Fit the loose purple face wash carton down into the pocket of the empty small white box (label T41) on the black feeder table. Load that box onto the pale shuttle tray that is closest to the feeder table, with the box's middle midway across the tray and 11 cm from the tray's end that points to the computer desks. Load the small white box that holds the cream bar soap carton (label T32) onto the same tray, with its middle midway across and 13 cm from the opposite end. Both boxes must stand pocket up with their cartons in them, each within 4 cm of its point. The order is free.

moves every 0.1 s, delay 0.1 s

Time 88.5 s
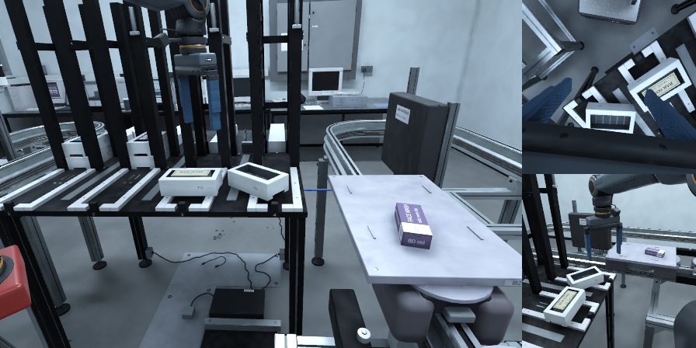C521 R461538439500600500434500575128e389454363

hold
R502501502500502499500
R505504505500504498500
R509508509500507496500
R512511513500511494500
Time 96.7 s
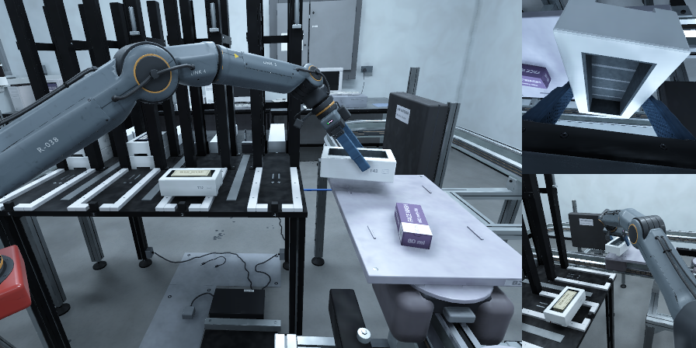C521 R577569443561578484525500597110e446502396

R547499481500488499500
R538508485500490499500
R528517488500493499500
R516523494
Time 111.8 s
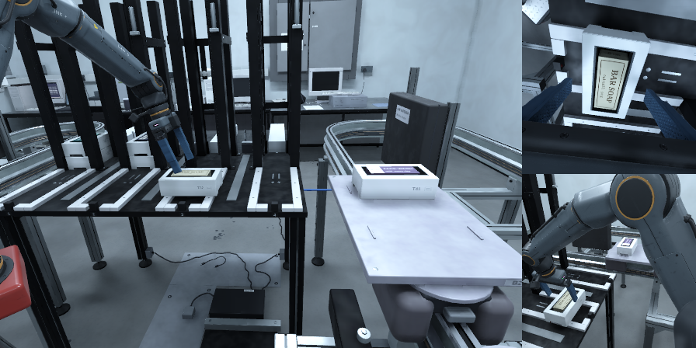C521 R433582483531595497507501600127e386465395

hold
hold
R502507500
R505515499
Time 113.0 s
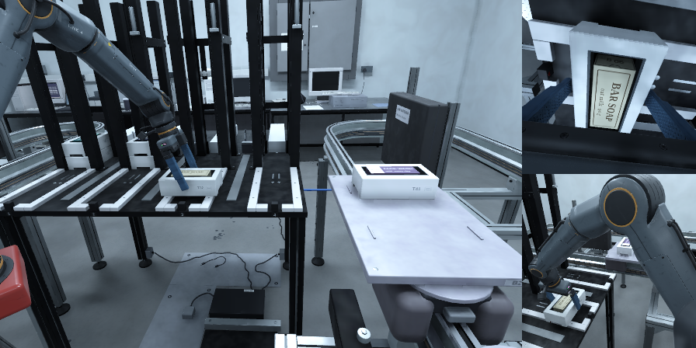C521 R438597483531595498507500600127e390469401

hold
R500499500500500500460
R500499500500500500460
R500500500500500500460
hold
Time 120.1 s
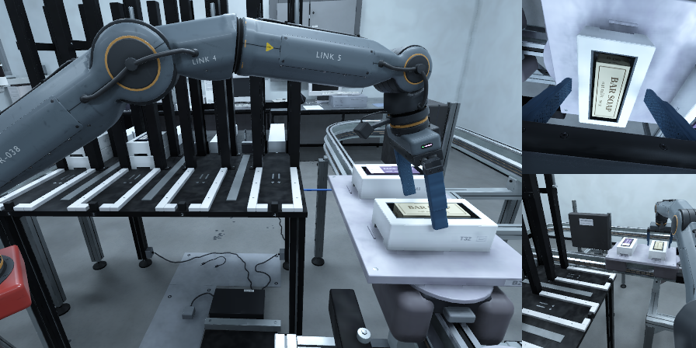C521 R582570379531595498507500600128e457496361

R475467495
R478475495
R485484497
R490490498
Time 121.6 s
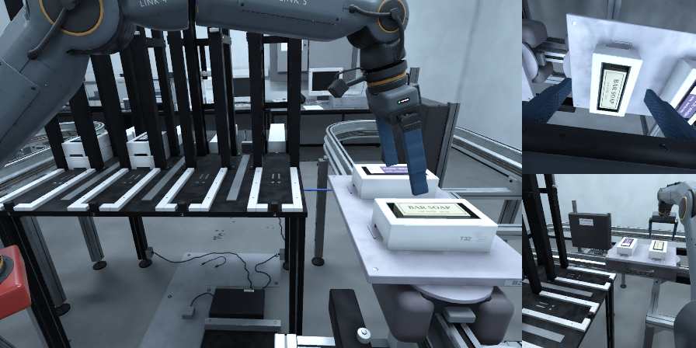C521 R570553377530595498508500600128e444481358

done
